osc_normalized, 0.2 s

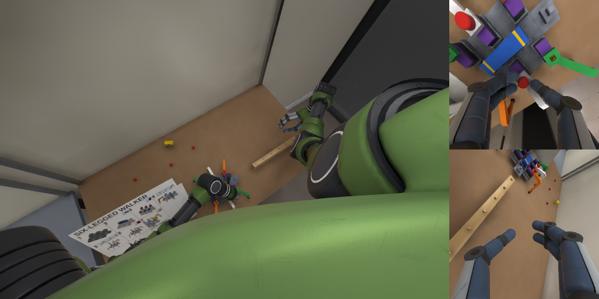R 426 -457 183, 1 81 -59, 44 53 73, 27, tips 0 -22 146, 12 21 147, -12 22 147. L 203 -70 91, 0 1 -100, -50 -86 -1, 20, tips 0 19 145, 12 -17 146, -12 -18 147. Base. Camera 87 -20 1006, 36 -12 -93, -32 -95 0

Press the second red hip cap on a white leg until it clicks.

[0.000, 0.000, 0.000, 0.000, 0.000, 0.000, 0.57, 0.000, 0.000, 0.000, 0.000, 0.000, 0.000, 0.000, 0.000, 0.000, 0.001, 0.003, 0.019, 0.000, 0.000, 0.000, 0.67, 0.000, 0.000, 0.000, 0.000, 0.000, 0.000, 0.000, 0.000, 0.000, 0.000, 0.000, 0.000]
